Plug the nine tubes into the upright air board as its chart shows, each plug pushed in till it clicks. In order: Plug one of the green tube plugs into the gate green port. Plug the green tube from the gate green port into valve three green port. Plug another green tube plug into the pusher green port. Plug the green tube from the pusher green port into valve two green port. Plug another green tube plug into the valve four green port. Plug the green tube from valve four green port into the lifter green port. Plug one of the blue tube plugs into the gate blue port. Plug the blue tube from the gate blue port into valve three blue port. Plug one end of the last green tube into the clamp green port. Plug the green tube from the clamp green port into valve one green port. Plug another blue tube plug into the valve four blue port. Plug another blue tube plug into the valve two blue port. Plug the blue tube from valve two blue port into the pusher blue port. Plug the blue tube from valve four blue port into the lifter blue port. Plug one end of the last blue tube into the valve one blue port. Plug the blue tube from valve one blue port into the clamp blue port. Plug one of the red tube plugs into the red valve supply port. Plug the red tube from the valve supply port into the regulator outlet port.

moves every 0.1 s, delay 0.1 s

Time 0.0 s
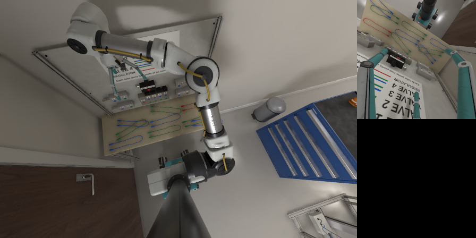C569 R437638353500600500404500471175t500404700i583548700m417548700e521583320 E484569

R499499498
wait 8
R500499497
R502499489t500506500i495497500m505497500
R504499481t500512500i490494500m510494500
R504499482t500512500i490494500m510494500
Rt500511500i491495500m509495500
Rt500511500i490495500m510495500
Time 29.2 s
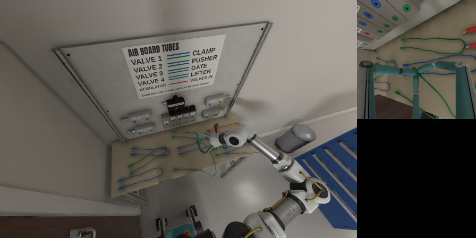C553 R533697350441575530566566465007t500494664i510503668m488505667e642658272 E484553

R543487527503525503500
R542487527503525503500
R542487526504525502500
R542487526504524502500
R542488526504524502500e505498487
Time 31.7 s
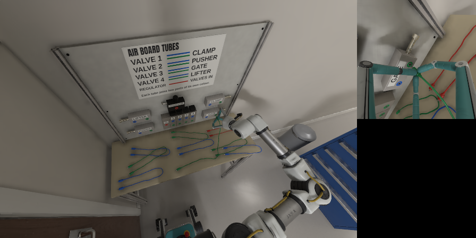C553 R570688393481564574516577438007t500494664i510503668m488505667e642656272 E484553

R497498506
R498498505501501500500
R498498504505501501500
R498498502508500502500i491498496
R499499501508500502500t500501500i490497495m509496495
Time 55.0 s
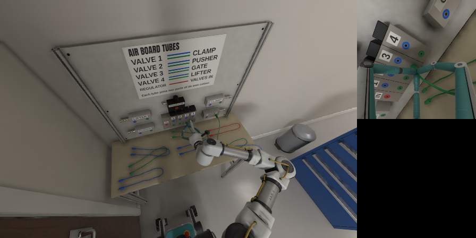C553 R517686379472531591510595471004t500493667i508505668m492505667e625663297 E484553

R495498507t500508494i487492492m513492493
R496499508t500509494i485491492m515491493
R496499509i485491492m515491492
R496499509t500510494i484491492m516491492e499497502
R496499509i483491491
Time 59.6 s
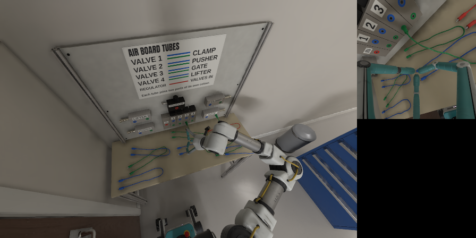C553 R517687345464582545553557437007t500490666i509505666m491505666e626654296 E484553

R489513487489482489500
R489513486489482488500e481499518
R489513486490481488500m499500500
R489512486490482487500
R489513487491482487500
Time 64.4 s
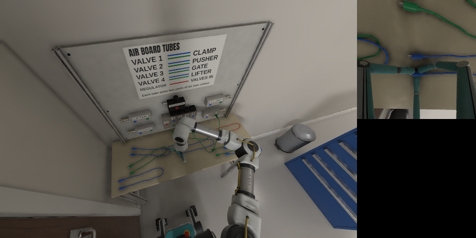C553 R507720336500600500598500480012t500489666i511504667m488507667e592661319 E484553

hold
hold
Ri494500497m508493495
hold
hold
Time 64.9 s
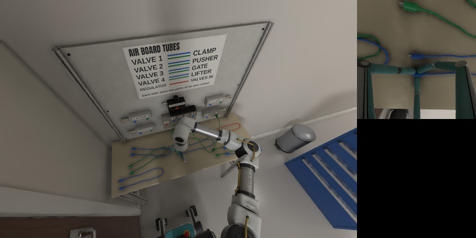C553 R507720336500600500598500480010t500490666i509502666m488509668e592661319 E484553

hold
R498494495i495502498m508492495
R497489491500498500500
R495486483500495500500
R493486477500490500500e499493501
R491489469500485500500
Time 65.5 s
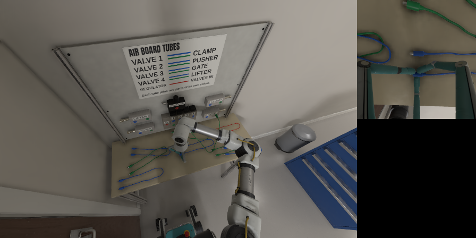C553 R506718333500600500598500482010t500490666i509502666m488508668e592660319 E484553

R489491464500482500500
R488495460500480500500
R487499458500480500500t500503498i494503498m508492494
R488504458500482500500
R488507460499485500500
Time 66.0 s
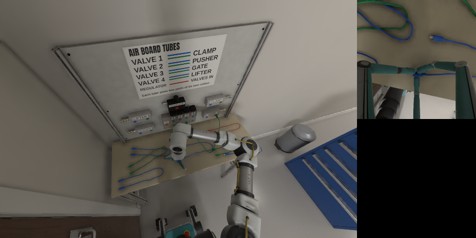C553 R502715320500600501600500507010t500490666i509502666m487508668e589658320 E484553

R490509467499489500500
R493510475499492500500
R495507484i495504499m509491494
hold
hold
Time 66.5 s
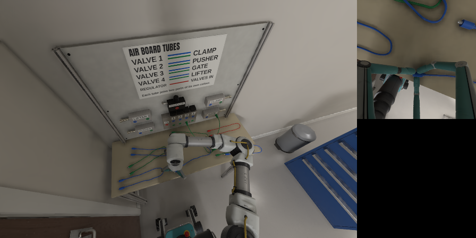C553 R499719307500600500597500522010t500490666i509503666m487508668e585660321 E484553

hold
hold
R500499499
Rt500502499i497502499m506495496
Rt500501500i499500500m501499500
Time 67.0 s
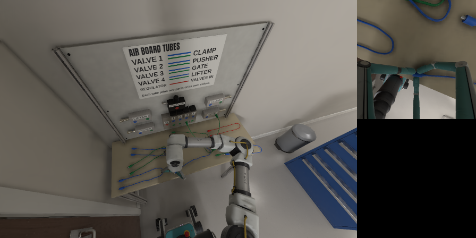C553 R499719306500600500597500523010t500490666i509503666m487507668e585661321 E484553

Rt500499500i501500500m499500500
Rt500498500i502501500m499501500
Rt500497500i503502500m498501500
Rt500495500i505504500m497502500
Rt500493501i507505501m496502500
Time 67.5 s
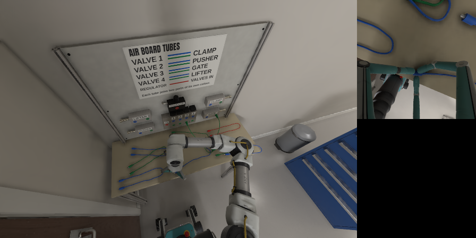C553 R499719306500600500597500523014t500488666i510504666m485508668e585661321 E484553

Rt500494501i505505501m498501499
Rt500496501i503503501
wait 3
R499498499
hold
R499495499
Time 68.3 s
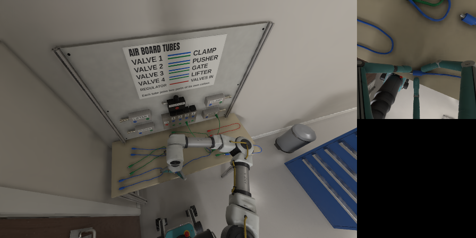C553 R499719306500600500597500523027t500480667i517509667m482510667e585661321 E484553

R499488499
R499480499
R500475498
R500476498
R500483499
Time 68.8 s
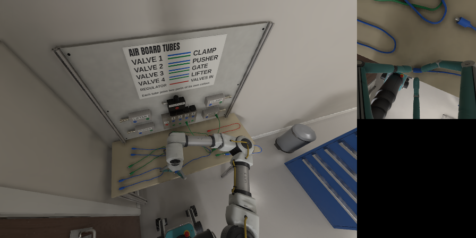C553 R499714306500600500597500523027t500480667i517509667m482510667e584658322 E484553

R499491499
hold
hold
hold
R504489514501507499500t500504500i496498500m504498500e510485497
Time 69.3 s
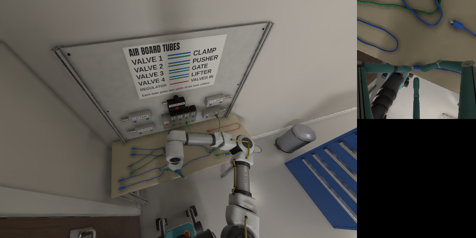C553 R499710306500600500597500523027t500480667i517509667m482510667e584656322 E484553

R508479530501513499500e516474494
R512472543501518500500t500504500i496498500m504498500e519473492
R513472547500520500500t500504500i497498500m504498500
R513474548500520500500t500502499i497499499m503499499
R512477549500520500500t500501500i499499500m501499500
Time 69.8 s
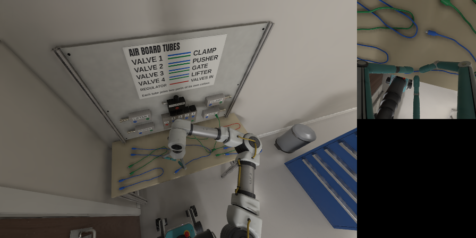C553 R502702320500600500600500503015t500486667i512507667m488507667e588649320 E484553

R509486548501517500500t500501500i498499500m501499500
R504497546501514500500t500503499i496498498m504497498
R498514544t500500501i499500500m501500500
R494525540501505500500t500500501i501501501m500500501
R494522528501502500500m498501502
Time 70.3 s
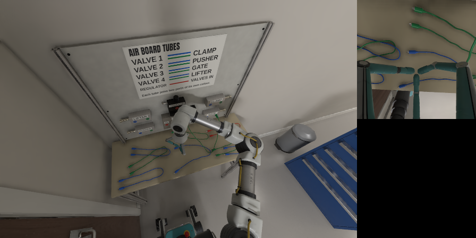C553 R505700340500600500598500483010t500488667i509505666m491505666e589647320 E484553

R496513515
hold
hold
R499499499
hold
R494500499
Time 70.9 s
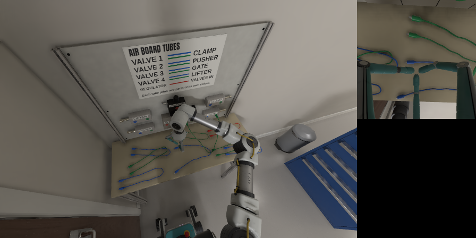C553 R503705345500600500598500481012t500488667i510506668m489506668e587650320 E484553

R486502500500499500500
R482508501500498500500
R483515501
R489521500
R494525499500499500500
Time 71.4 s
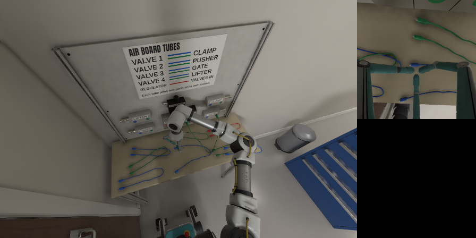C553 R499707346500600500599500483012t500488667i510506668m489506668e583651322 E484553

R498522498
R499514498
hold
hold
hold
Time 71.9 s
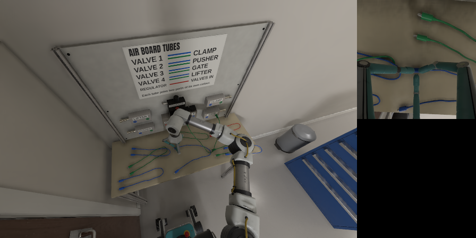C554 R498715346500600500599500484012t500488667i510506668m489506668e582654322 E484553

R499500499t500497500i503501500m498502500
R499502499t500492500i507504500m493504500
R499505499t500493500m494504500
R499507499i504502500
R500509499e501502500
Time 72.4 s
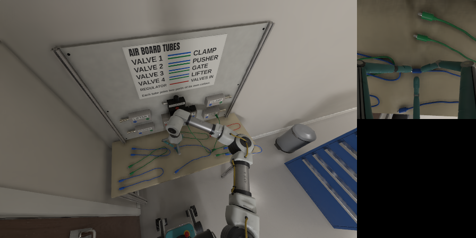C553 R498717346500600500599500484026t500480667i517510668m483510668e583655322 E484553

R500509499
R500507499
hold
hold
hold
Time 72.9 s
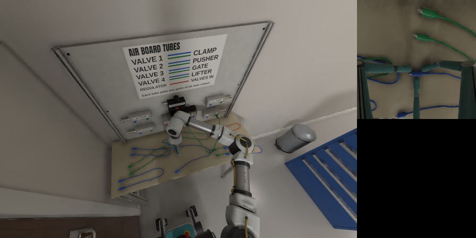C553 R498720346500600500599500484027t500480668i517510668m483510668e583655322 E484553

hold
Rt500505500i495498500m504497500
hold
Rt500505500i496497500m504497500
Rt500505500i496497500m505498500
Rt500505500i496497500m501500500
Rt500501500i499500500
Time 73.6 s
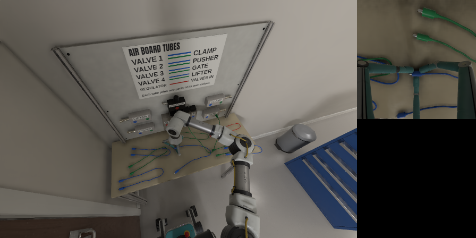C553 R498720346500600500599500484016t500486668i512507668m487507668e583655322 E484553

Rt500502498i497500498m504497497
Rt500503497i495498496m507495496
Rt500506496i493497495m509494495
Ri493497496
Ri493498497
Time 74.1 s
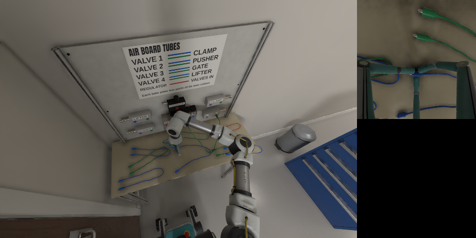C553 R498720346500600500599500484012t500489666i510504666m487507668e583655322 E484553

hold
hold
Ri495501498m509494495
hold
hold
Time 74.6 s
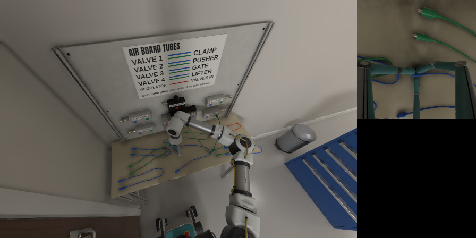C553 R498720346500600500599500484010t500490665i509501666m487508668e583655322 E484553

hold
R498493495500499500500
R498488490500498500500
R496485483500494500500
R496487478500489500500
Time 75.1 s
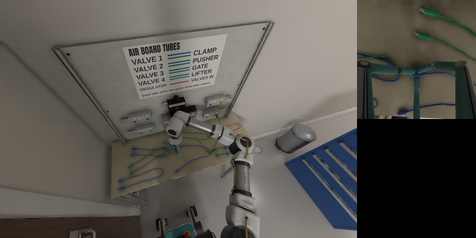C554 R497718344500600500599500485010t500490665i509501666m487508668e583655322 E484553

R495489472500483499500
R494492468500480499500
R492495464500478500500
R492499461500477500500
R492503459500478500500
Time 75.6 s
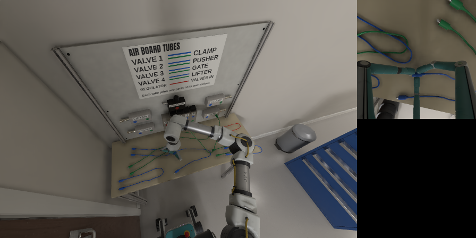C553 R495714333500600501600500510010t500490665i509501666m487508668e583653322 E484553

R492507459499480500500i494502498m508492495
R493509465499485500500
R494510472499490500500
R496507483i495500497m510495495
hold
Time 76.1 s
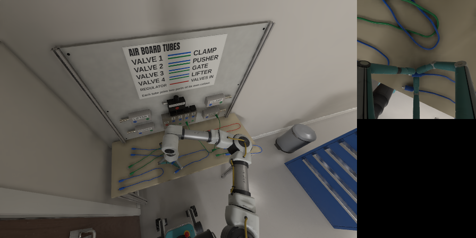C553 R493718319500600500595500533010t500490665i508502666m487507668e581655322 E484553

R499501496
hold
hold
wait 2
R500499499501500500500t500502499i496501498m507495496
R500499500t500501500i499500500m502498499
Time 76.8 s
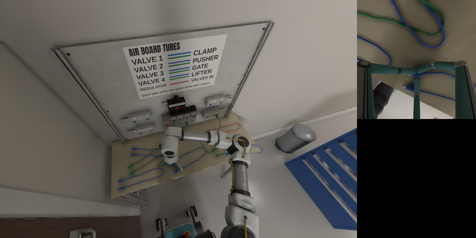C553 R493719317500600500594500534009t500491665i508501665m488508668e580656322 E484553

Rt500499500i501500500m499500500
Rt500498500i501501500m499501500
R500498499t500498500i502502500m498501500
R500496499t500497500i503502500m498501500
R500487499t500493501i507506501m495503500
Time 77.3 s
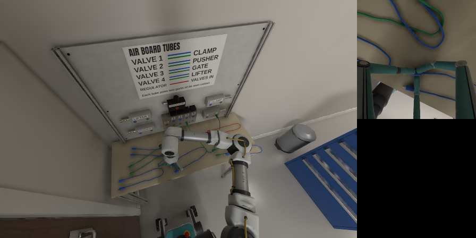C553 R493719318500600501594500534012t500489665i510501665m486509668e581656322 E484553

R499477500500499499500t500493502i507506502m497501500
R499471503501495498500t500494502i505506502
R500471506501491497500
R501476511503487496500
R502480515503483495500i500501500e495483500
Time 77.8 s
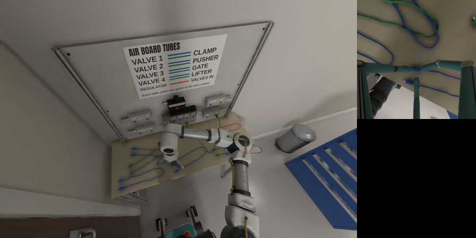C553 R493711319501600501593498538027t500481667i517509667m482511668e579652323 E484553

R502482517505480494500e495477499
R502485518505478494500e496474498
R502488519506478494500e497479498
R502492519506478495500e499485498
R502495520506478495500
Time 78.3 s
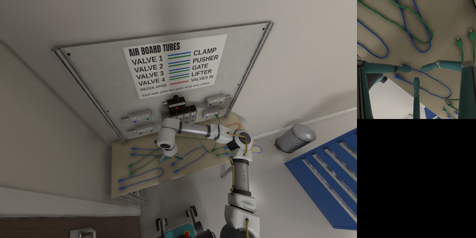C553 R494704327508599508579489561027t500481667i517510667m482511668e577643323 E484553

R502496520507478496500
R502497520507477496500
R503497519507477496500
R503497519507478497500
R502495519508478497500
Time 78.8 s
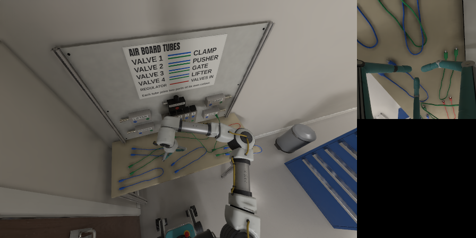C553 R496703336509598520554478581027t500481667i517510667m482511668e577640322 E484553

R502494519508478498500
R502493519508478498500
R502493519508478499500
R502493519508478499500
R502493519508477500500
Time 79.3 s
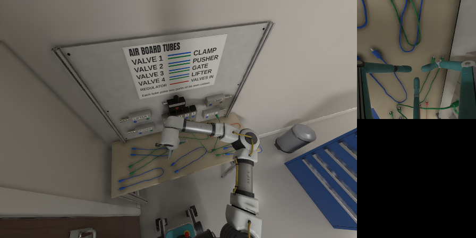C553 R496701345504595532526468591027t500481667i517510667m482511668e582639321 E484553

R502493519508478500500
R502495520508479501500
R501499522507480501500
R498509528505484501500
R495518531504489501500
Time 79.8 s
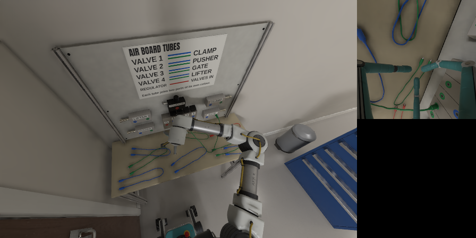C553 R496699355492590542498458591027t500481667i517510667m482511668e591641318 E484553

R494517524
R496511513
hold
hold
hold
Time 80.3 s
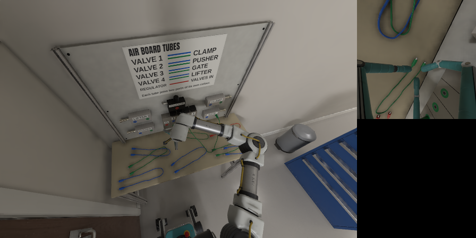C553 R494704363487589544490455589027t500481667i517510667m482511668e592645318 E484553

hold
R497508502495500498500
R496517506490500497500
R495525509488500497500
R496526510490500497500
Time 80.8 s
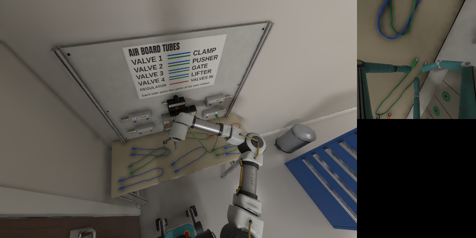C553 R494707364488591540489459590027t500481667i517510667m482511668e590646319 E484553

R497523507494500498500
R497519506
R497515504
R498512503
hold
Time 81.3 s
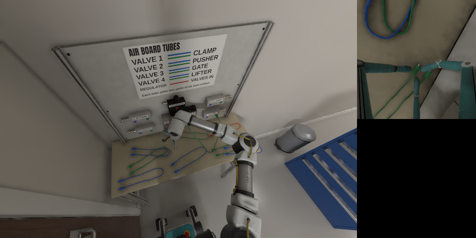C553 R493717367491595531488468594027t500481667i517510667m482511668e585650321 E484553

R499503500
hold
hold
hold
R500500499t500503500i498499500m503498499
R500501499t500501500m502499499
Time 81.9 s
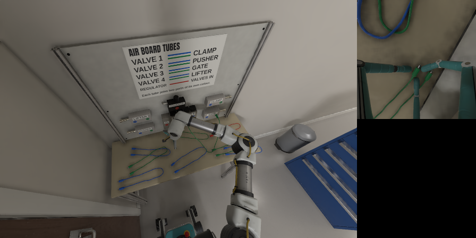C553 R493719368491595531488468594027t500481667i517510667m482511668e585651321 E484553

Rt500504498i495497498m505497497
R499500498499500500500t500500501i499500500m500499500
R500500495494500498500t500502499i498499499m502498499
R501501491488500497500t500503499i496498498m504497499
R503501486486500496500t500505497i495497497m506497497
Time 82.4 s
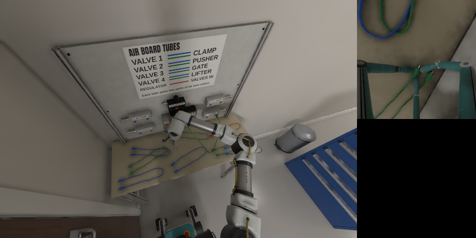C553 R493719367491596528488471595021t500484667i514509667m485508667e585651321 E484553

R505501482488500496500t500504498i494496497m507497497
R504500485492500498500t500504499i494496498m506497498
R502499490t500502500i498497500m500498501
Rm498499501
Rt500501500i500498500m497499501
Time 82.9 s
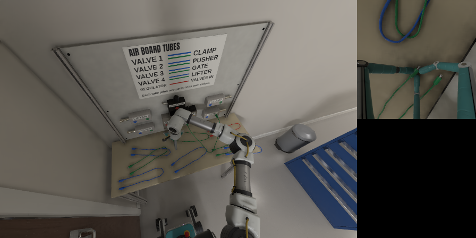C553 R495720361495599515487485598013t500487666i511507666m490507665e583652322 E484553

Ri501498501
Rt500500501m499500501
Rt500502499i499497499m502498499
Rt500505497i496495497m505497497
hold
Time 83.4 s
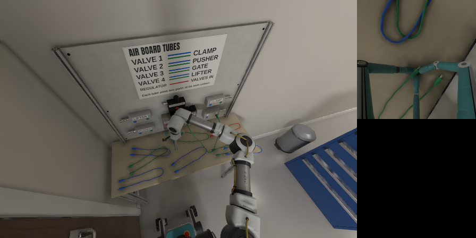C553 R495720361495599515487485598014t500486666i511507666m488506666e583652322 E484553

Rt500505498i496496498m504498498
Rt500503499i498496499m502498499
Rt500503500
Ri497496499
Rm501497500
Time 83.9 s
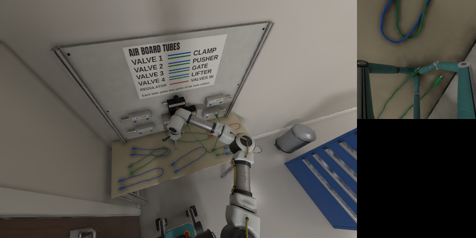C553 R495720361495599515487485598013t500487666i511507666m490507666e583652322 E484553

R499499499t500505498i496495498m502496499
R500495497500499499500t500506497m503496498
R500490494500498499500i496494497
R501487491499494499500t500505498i497495498m502497499
R501486488498490499500t500503498i498496498m500497499
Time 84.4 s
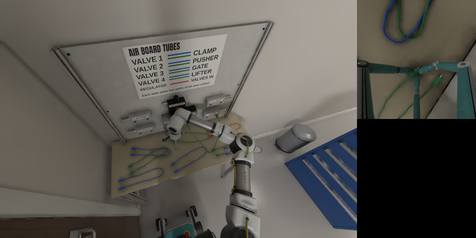C554 R495718360495599514486485598012t500487666i511506666m490506666e583651322 E484553

R502489485497486499500
R502492482496482498500t500504498
R503494481495480498500
R503495481495479497500
R503498480495479497500
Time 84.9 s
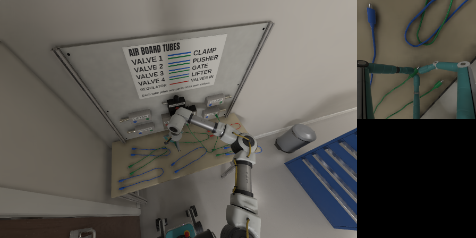C553 R496715354495600508464490593012t500487666i511506666m490506666e584650321 E484553

R503500478495479496500
R503504476495480496500
R503507476496481496500
R502510478497485497500t500505498m500497499
R502510482498489498500
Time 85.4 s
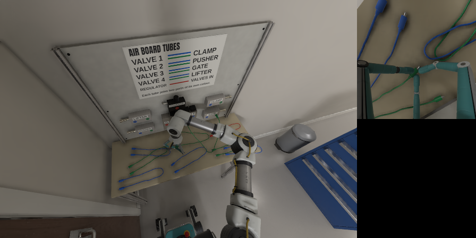C553 R498716345499600501439498579012t500487666i511506666m490506666e585651321 E484553

R501507488
Ri497495498
Rm501496499
Rm501496498
Ri497495497
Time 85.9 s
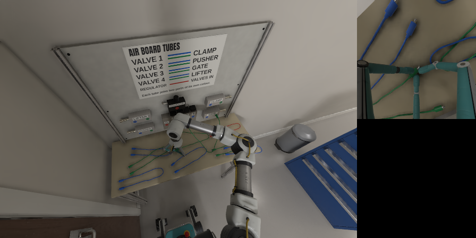C553 R499719341500600500433500574012t500487666i510506666m490506667e585653321 E484553

hold
Rt500503499i499498499m501498499
Rt500501500i500500501m500500501
Rt500499500i501500500m499501500
Rt500498500i502501500m498501500
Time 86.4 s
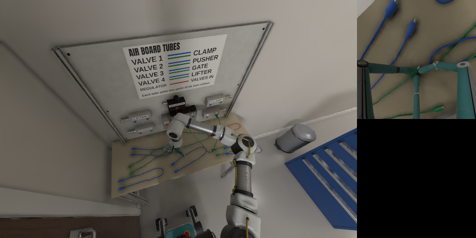C553 R499719341500600500433500574012t500487666i510506667m489506667e585653321 E484553

Rt500497500i503501500m497501500
Rt500497500i504502500m496502500
Rt500497501
Ri502502500m498502500
Ri501501501
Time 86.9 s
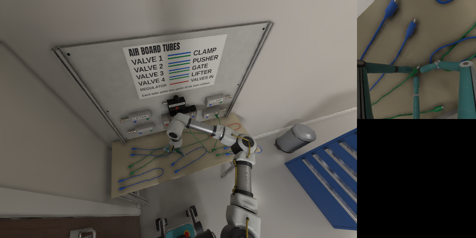C553 R499719341500600500433500574022t500482667i515508667m485508667e585653321 E484553

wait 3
R500494499
R500486499
R500478499
R499474499
R499477498
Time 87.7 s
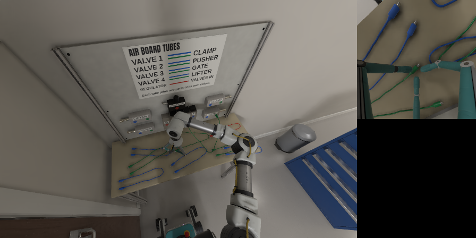C553 R499715341500600500433500574023t500482667i515509668m485509667e585651321 E484553

hold
hold
R500497499
hold
hold
R504494489498507498500t500504501i496497500m504498501
